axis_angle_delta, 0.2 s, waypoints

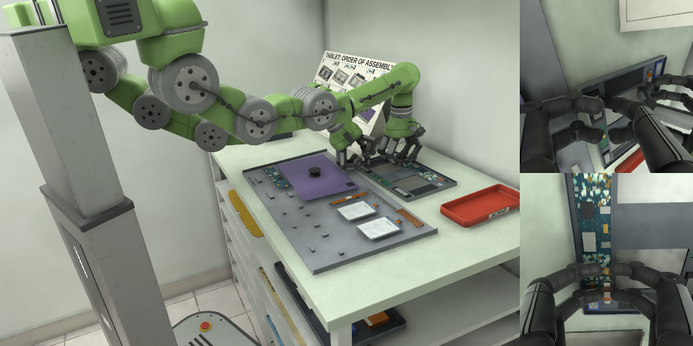R 668 -345 5, 0 0 -100, -93 38 -1, 8, tips 18 -12 130, 18 11 131, -18 12 131, -18 -12 130. L 586 -280 19, 38 -37 -85, 73 -44 52, 0, tips 0 0 147, 18 -11 108, -18 -11 108, -18 11 109. Base. Camera -306 -848 540, 58 68 -45, 72 -68 -12

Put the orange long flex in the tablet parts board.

right position: 0.0 -0.1 -0.1; rotation: -0.03 1.00 0.04 0.2; gripper: 0.8; thumb: 0.0 0.0 0.0; index: 0.0 0.0 0.0; middle: 0.0 0.0 0.0; ring: 0.0 -0.1 0.1
left position: -0.2 0.2 -1.8; rotation: 0.62 0.78 0.06 1.6; thumb: 0.4 -0.5 -0.1; index: 0.0 0.0 0.0; middle: 0.0 0.0 0.0; ring: 0.0 0.0 0.0
base: 0.0 0.0 0.0
